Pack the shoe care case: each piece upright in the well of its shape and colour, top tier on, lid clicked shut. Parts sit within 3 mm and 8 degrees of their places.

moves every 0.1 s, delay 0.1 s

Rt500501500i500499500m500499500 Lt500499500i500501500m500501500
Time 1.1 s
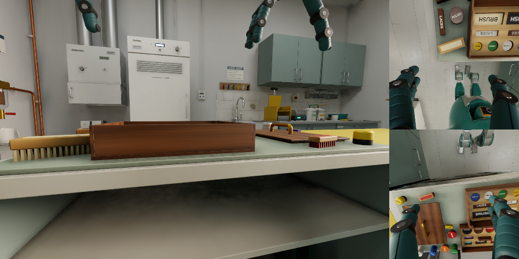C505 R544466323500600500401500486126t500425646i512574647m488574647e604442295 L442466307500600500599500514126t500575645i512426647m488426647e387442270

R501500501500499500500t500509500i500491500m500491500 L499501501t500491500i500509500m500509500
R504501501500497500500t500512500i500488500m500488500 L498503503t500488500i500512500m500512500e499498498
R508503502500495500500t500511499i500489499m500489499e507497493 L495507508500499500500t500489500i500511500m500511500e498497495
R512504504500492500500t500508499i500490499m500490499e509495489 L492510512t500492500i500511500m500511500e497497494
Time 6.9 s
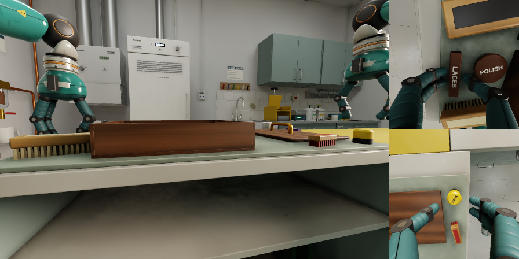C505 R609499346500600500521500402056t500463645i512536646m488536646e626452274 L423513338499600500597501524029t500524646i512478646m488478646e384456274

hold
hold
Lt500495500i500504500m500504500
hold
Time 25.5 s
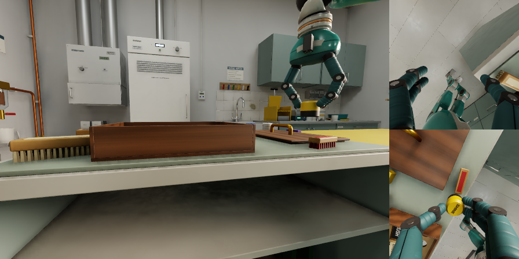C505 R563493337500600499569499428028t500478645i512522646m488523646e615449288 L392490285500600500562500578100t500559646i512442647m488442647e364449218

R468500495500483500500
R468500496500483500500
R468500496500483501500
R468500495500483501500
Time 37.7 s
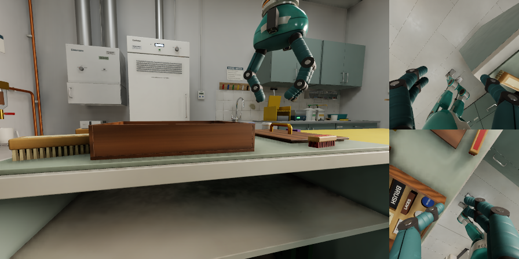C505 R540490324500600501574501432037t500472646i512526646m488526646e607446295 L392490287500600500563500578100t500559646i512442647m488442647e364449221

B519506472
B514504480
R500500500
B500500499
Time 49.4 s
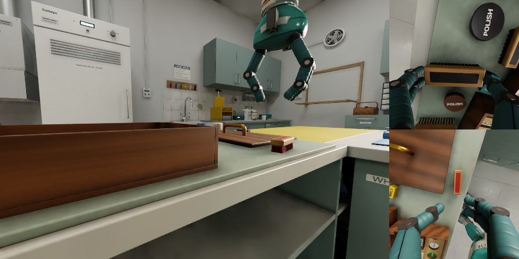C505 R540487325500600501574500433037t500472646i512526646m488526646e607444295 L397505304500600500570500571107t500562646i512439647m488439647e365449236

L500482500t500486501i500511501m500511501
L501476500
L503469500t500494499i500506499m500506500
L512469502499501500500t500494499i500506499m500506500
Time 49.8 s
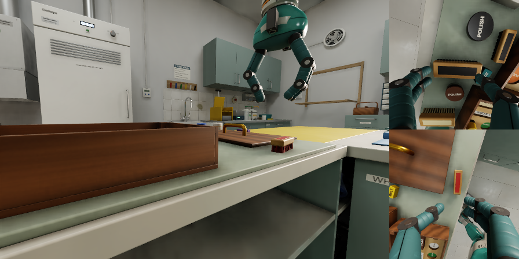C505 R540487325500600501574500433037t500472646i512526646m488526646e607444295 L397495304499600500570500571081t500548647i512450648m488450648e366448237

L499510500500500500500t500505498i500500498m500501499
Lt500503499i500502499m500502499
Lt500500499i500503499m500502499
Lt500496499m500504499
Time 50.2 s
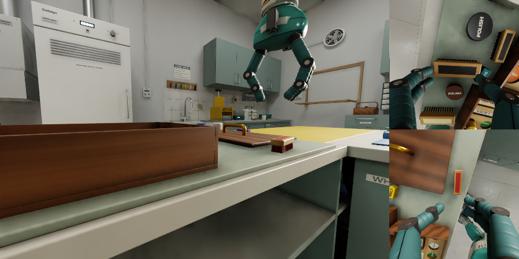C505 R539487325500600501574500433037t500472646i512526646m488526646e607444295 L397497303500600500570500571079t500549646i512453647m488454647e365449237

Lt500496500i500505500m500504500
Lt500496500i500505500m500505500
Li500505500m500505500
Li500505500m500505500
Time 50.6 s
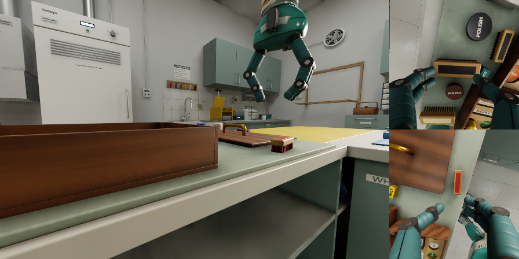C505 R539487325500600501574500433037t500472646i512526646m488526646e606444295 L397497304500600500570500571068t500544646i512459647m488459647e365449237

Lt500496500i500505500m500505500
Lt500495500i500505500m500505500
Li500505500m500505500
Lt500495500i500505500m500505500
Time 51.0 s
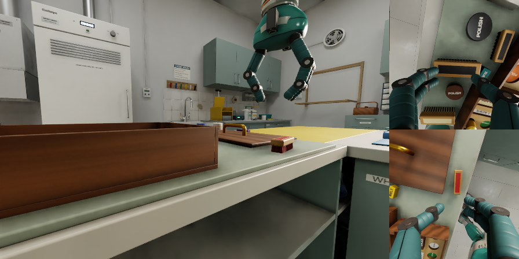C505 R540487325500600501574500433037t500472646i512526646m488526646e607444295 L397497304499600500570500571058t500540646i512465647m488464647e365449237

Lt500495500i500505500m500505500
Lt500495500i500505500m500505500
Lt500495500i500505500m500505500
Lt500495500i500505500m500505500
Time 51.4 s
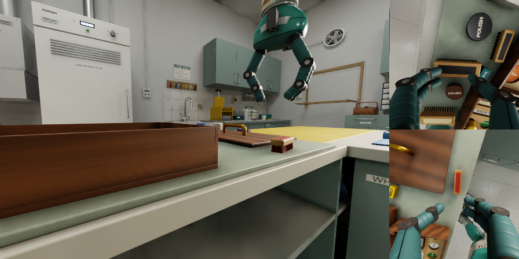C505 R540487325500600501574500433037t500472646i512526646m488526646e607444295 L397497304499600500570500571047t500534646i512470647m488470647e365449237

Lt500495500i500505500m500505500
Lt500500499i500497500m500497500
L500501500500499500500t500504500i500493500m500493500
L500501501500497500500
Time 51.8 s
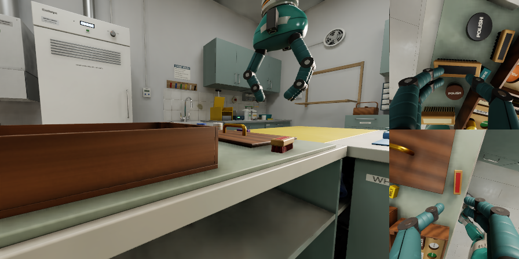C505 R540487325500600501574500433037t500472646i512526646m488526646e607444295 L397497304500600500570500572045t500532645i512470647m488470647e365449237

L500500500500494500500
L500500500500492500500
L500500500501489500500
L501500500501486500500
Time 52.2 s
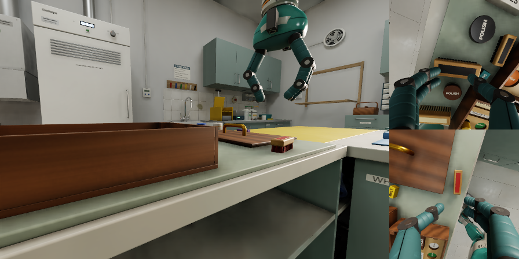C505 R540487325500600501574500433037t500472646i512526646m488526646e607444295 L397498304499600501560500580051t500535646i512466647m488466647e365449236

L501500500501484500500
L500501501500483500500
L500501501500483500500
L501500501501483500500
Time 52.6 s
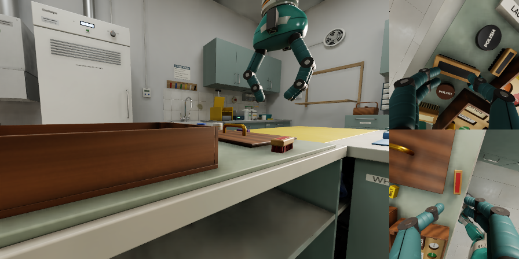C505 R540487325500600501574500433037t500472646i512526646m488526646e607444295 L397498304499600501538499592051t500535646i512466647m488466647e365449237

L501500500501483500500
L500500500501484500500
L500500500501484500500
L501500500500483499500
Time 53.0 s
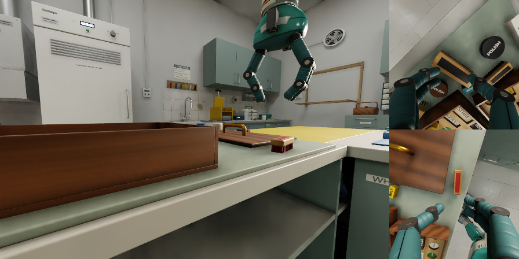C505 R540487325500600501574500433037t500472646i512526646m488526646e607444295 L398498304499600503514498599051t500535646i512466647m488466647e365449236

L501500501500483499500
L501500501501484500500
L501500501501484500500
L501500500501483500500
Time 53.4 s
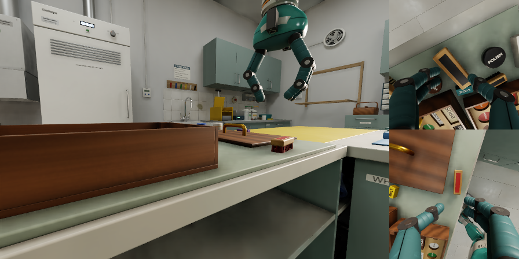C505 R540487325500600501574500433037t500472646i512526646m488526646e607444295 L398498304499600503488497599051t500535646i512466647m488466647e365449236

L500500500500483500500
L500501500500483500500
L501501500501483500500
L501500501501484500500e501496500
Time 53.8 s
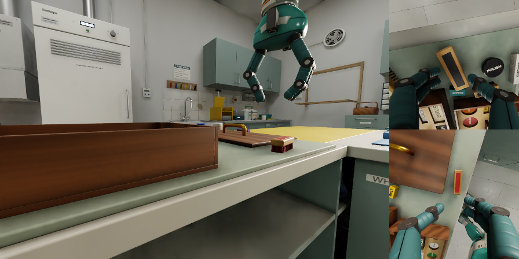C505 R540487325500600501574500433037t500472646i512526646m488526646e607444295 L398498304498600504462496592051t500535646i512466647m488466647e365449237

L500500501501484500500
L500500501501484500500
L500501500500484500500
L501500500500484500500
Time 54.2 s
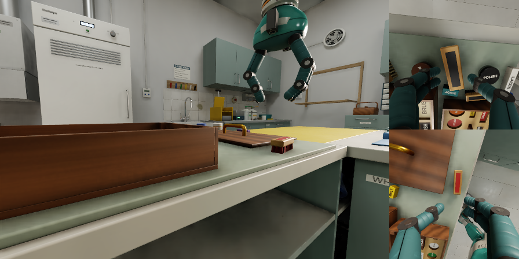C505 R540488325500600501574500433037t500472646i512526646m488526646e607444295 L398498305497600504441495580051t500535646i512466647m488466647e365448237

L501501500500487500500
L501503501501490500500
L501506501501494500500
L500507501
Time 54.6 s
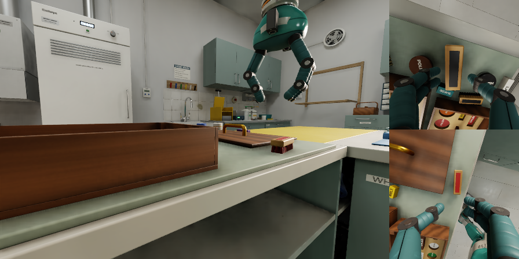C505 R540488325500600501574500433037t500472646i512526646m488526646e607444295 L399500305496600504429494570051t500535646i512466647m488466647e365449237

L500506501
hold
hold
hold
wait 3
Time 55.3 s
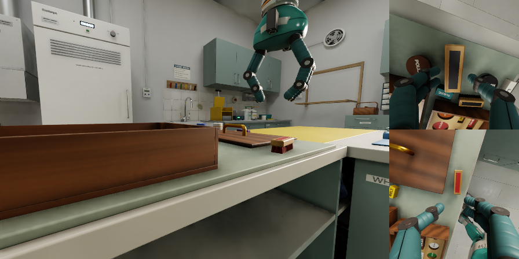C505 R540487325500600501574500433037t500472646i512526646m488526646e607444295 L399501305496600504429494570051t500535646i512466647m488466647e365449237

hold
Lt500499500i500501500m500501500
L500501500
L500503500
L500505500499500499500
L499506500
L499506499
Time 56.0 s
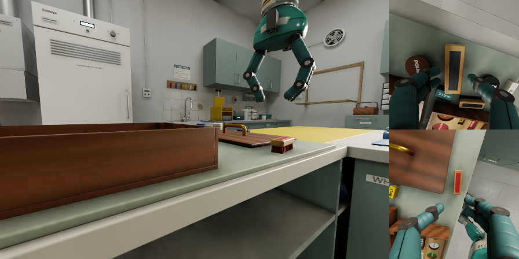C505 R540487325500600501574500433037t500472646i512526646m488526646e607444295 L399503305497600503429496570050t500534646i512467647m488467647e365449237

L500505499
L500505500
L500506500499500500500
L500506500
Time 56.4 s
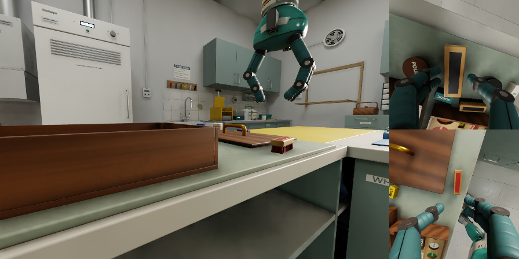C505 R540487325500600501574500433037t500472646i512526646m488526646e607444295 L399505305497600503429496570050t500534646i512467647m488467647e365450237

L499506500
L499506499
L500505500500500499500
hold
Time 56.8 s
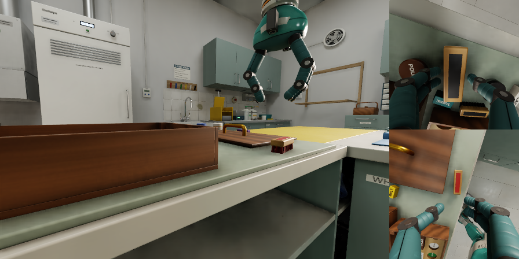C505 R540487325500600501574500433037t500472646i512526646m488526646e607444295 L398508305498600503429497570050t500534646i512467647m488467647e365450237

L500501500
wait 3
Lt500495500i500505500m500505500
hold
Lt500494500i500505500m500505500
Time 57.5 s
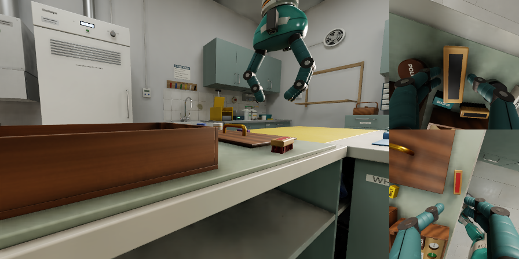C505 R540487325500600501574500433037t500472646i512526646m488526646e607444295 L398508305498600502429497570048t500533646i512468647m488468647e365450237

Lt500494500i500505500m500505500
Lt500494500i500505500m500505500
Lt500499500i500501500m500502500
Lt500494498i500504499m500504499
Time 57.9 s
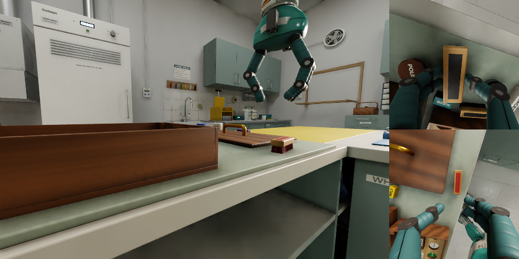C505 R540487325500600501574500433037t500472646i512526646m488526646e607444295 L398508305498600503429497570037t500527646i512473647m488473647e365450237

Lt500489497i500507498m500508498
Lt500485495i500510497m500510497
Li500510497m500510497
Li500511497m500511497
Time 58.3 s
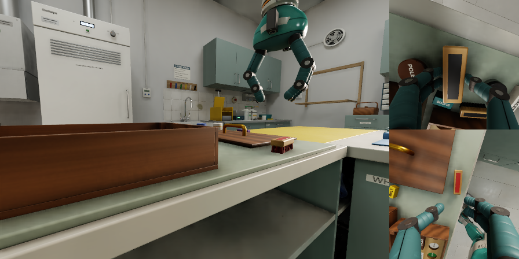C505 R540487325500600501574500433037t500472646i512526646m488526646e607444295 L398508305498600502429497570035t500526645i512474647m488474647e365450237

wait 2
L500496500
L500491500
L500484500
L501477500
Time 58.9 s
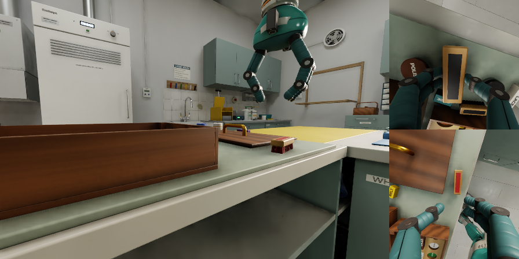C505 R540487325500600501574500433037t500472646i512526646m488526646e607444295 L398504305498600502429497570035t500526645i512474647m488474647e365450237

L504468500
L509465501
L521474505500502501500
L533487508501504502500e509493524
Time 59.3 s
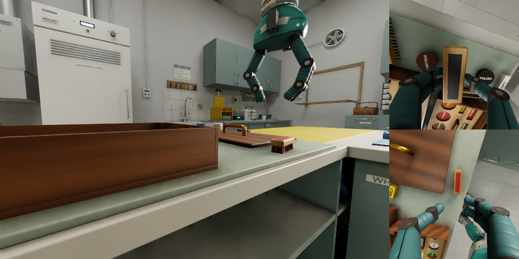C505 R540487325500600501574500433037t500472646i512526646m488526646e607444295 L403491306498600503429496571035t500526645i512474647m488474647e367448241

L539495509501505501500
L540498509501504501500
L540501509501504501500
L541501510502504501500
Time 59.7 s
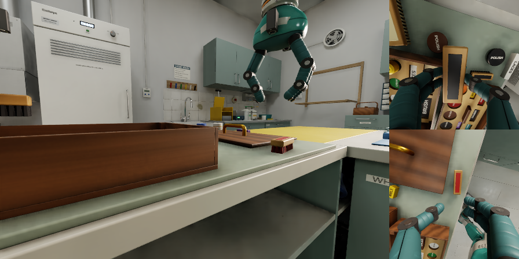C505 R539487325500600501574500433037t500472646i512526646m488526646e607444295 L421490310496600505434493575035t500526645i512474647m488474647e372446254

L540500511502504501500
L540499511502504501500e521494530
L540498511502504500500e524493529
L540499511501504500500e525496529
